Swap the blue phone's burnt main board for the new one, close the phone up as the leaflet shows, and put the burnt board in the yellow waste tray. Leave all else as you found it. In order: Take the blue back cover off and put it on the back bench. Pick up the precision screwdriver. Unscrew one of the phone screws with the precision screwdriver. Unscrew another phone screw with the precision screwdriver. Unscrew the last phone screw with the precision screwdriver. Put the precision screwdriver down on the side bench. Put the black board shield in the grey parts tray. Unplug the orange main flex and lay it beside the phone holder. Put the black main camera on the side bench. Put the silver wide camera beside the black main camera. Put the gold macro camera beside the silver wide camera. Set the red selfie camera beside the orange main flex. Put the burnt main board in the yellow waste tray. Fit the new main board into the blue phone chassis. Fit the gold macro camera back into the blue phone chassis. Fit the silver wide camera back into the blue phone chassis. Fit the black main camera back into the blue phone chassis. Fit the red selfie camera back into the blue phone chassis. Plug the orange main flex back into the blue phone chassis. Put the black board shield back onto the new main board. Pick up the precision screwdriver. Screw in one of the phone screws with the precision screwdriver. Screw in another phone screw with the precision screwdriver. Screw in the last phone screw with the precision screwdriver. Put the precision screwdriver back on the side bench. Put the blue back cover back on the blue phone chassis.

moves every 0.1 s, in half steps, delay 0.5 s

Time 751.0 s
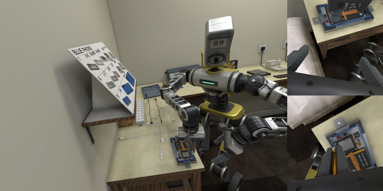C524 R534640377500600499400500500009e520588448 L558638370446579529547500588110e659603355

R500500500500394500500
R498500501500394500500
R500500500501394502500
R500500500501394502500
R502500499500396500500
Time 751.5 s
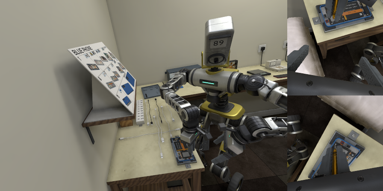C524 R534640377500600500447500415009e520588448 L558638370446579529547500588110e659603355

R500500500500396500500
R500500500500394500500
R500500500500394500500
R500500500501396502500
R500500500501402502500
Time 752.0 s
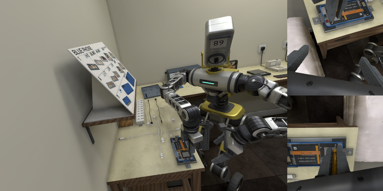C524 R534640377499600500544500410009e520587448 L558638370446579529547500588110e659603355

R500500500502438499500
hold
R500500500500498500500
hold
hold
